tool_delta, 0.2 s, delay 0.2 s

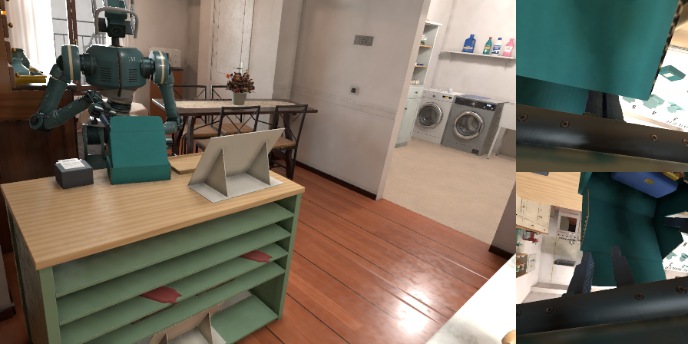R -609 449 1572, 62 42 -66, 55 36 75, 26. L -376 562 1588, 43 25 -87, 89 1 45, 2. Base. Camera 663, 4 36 93, 99 -10 0

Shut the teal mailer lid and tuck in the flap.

R403492495459513436500 L502500501500501500498 B500500500
